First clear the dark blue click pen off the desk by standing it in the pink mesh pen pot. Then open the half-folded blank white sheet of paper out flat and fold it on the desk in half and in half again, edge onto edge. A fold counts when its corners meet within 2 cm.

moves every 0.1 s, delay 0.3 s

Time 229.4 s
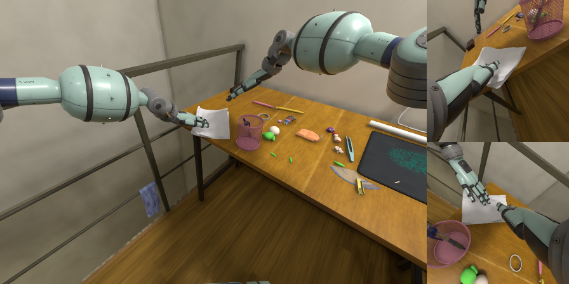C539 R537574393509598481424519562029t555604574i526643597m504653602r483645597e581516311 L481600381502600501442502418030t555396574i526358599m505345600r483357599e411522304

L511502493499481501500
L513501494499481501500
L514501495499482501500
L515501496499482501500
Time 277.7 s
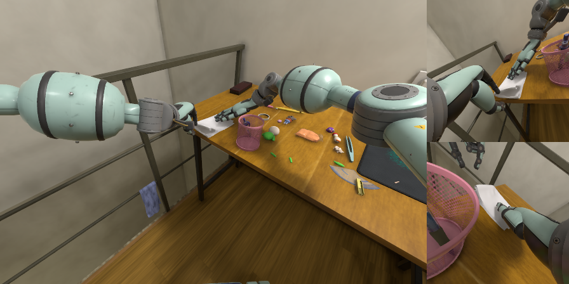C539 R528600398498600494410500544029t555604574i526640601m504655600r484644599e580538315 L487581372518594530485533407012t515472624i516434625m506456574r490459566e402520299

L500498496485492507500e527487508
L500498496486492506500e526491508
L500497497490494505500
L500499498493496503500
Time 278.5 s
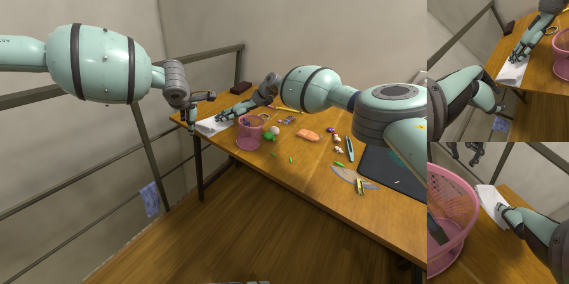C539 R528600398498600494410500544029t555604574i526640601m504655599r484644599e580538315 L486580369500600500500500400012t515472624i516434625m506456574r490459566e416509302

Lt527487497i499481501m499498517r500501507
Lt546468485i503449492m497473544r499492534
Lt546451469i508434477m496421544r495451553
Lt522443458i509449475m498401515r493406531
Lt494451462i509472479m501418482r494405497
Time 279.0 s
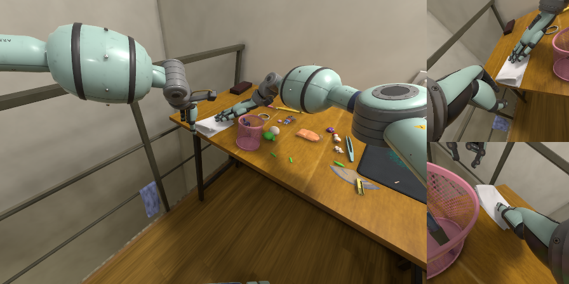C539 R528600398498600494410500544029t555604574i526640601m504655599r484644599e580538315 L486580369500600500500500400013t541461622i515412626m505453595r490461577e416509302

Lt486471477
Lt489488491i503495494
Lt496497499r500497496
L501501500m500499499r500499498
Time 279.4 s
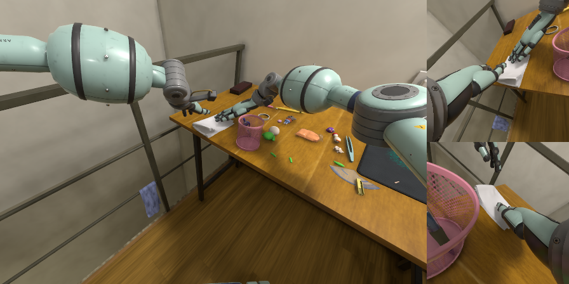C539 R528600398498600494410500544029t555604574i526640601m504655599r484644599e580538315 L486580369500600500500500400030t560399576i526359600m504350606r483359603e416509302

L504504501
L508509502500499501500
L512514503500498501500t501500500
L514517504500498500500t500500499
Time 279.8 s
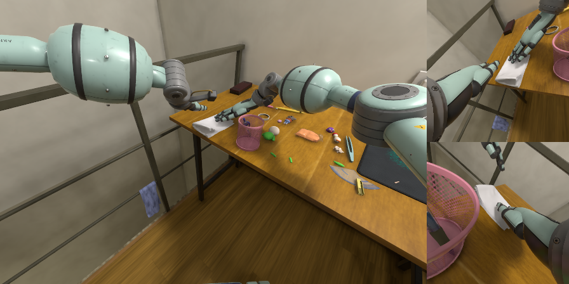C539 R528600398498600494410500544029t555604574i526640601m504655599r484644599e581538315 L486581370500600500500500400029t556396575i527357597m504347602r482356598e417509302

L514518505t501500500
L512518504500499500500t499500500
L508516503500499500500
L504514501e511512507
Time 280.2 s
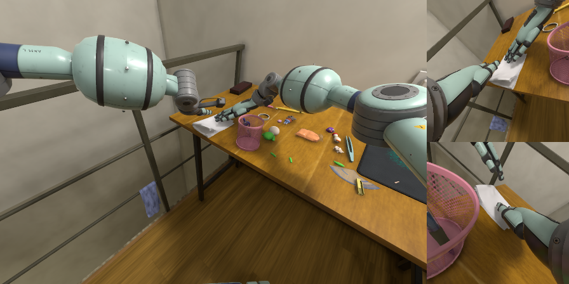C539 R528600398498600494410500544029t555604574i526640601m504655599r484644599e580538315 L492587372500600500502500400030t557397574i527357597m504347602r482355598e423513306

L501512500t498499500
L501511499t498499500
L501510498t499499500
L501509498
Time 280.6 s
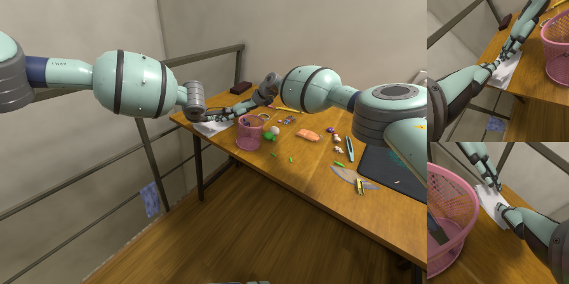C539 R528600398498600494410500544029t555604574i526640601m504655599r484644599e580538315 L494593373500600500503500400030t556397574i527357597m504347602r482355598e426516308

L500509499
L500509499t501500500
L500509499
L501509499
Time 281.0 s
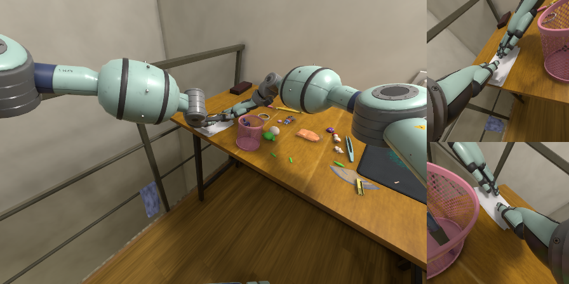C539 R528600398498600494410500544029t555604574i526640601m504655599r484644599e580538315 L494597373500600500503500400029t555396574i527357597m504347602r482355597e427518308

L501509499t499500500
L501509498
L500508498t499500500m502502502
L500507499m503503503r501502503
